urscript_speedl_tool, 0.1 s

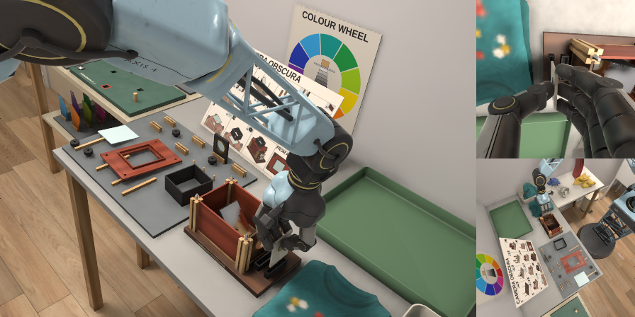R 154 642 614, -4 99 15, -70 -13 70, 0, tips 0 -12 175, 30 8 178, 0 9 178, -30 9 177. Camera 768, 6 59 81, 100 -10 0

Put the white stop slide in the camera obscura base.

speedl(in_tool([0.001, -0.004, 0.031, 0.00, 0.00, 0.00]), a=5)
rq_move(255)
set_thumb([0.000, -0.006, 0.022])
set_index([0.000, 0.000, 0.000])
set_middle([0.000, 0.000, 0.000])
set_ring([0.000, 0.000, 0.000])
